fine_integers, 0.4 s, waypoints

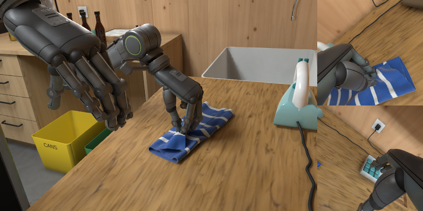R 680 -202 226, 0 0 -100, 100 0 0, 114, tips 18 -13 147, 25 124 148, 5 125 149, -15 125 145, -33 123 122. L 731 75 37, -1 -2 -100, -100 7 1, 0, tips 18 -48 149, 29 -62 150, 8 -62 150, -12 -51 67, -26 -50 61. Camera 961 -512 410, -40 81 -43, 91 41 -7
67957,-20224,22558,-22205,-22201,18,11420,1774,-1264,14698,2510,12408,14843,469,12465,14913,-1493,12508,14473,-3344,12295,12239,73146,7494,3738,21268,-22798,133,0,1775,-4802,14917,2870,-6160,14981,802,-6157,15009,-1182,-5089,6667,-2605,-4986,6061

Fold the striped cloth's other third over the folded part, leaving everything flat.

67960,-20229,22547,-22213,-22207,13,11420,1774,-1264,14699,2510,12407,14843,469,12464,14914,-1494,12507,14473,-3344,12294,12240,74034,7104,3393,21270,-22804,137,0,1893,-6663,14259,2585,-5184,14594,682,-5173,14519,-1202,-5100,6691,-2562,-4987,6061
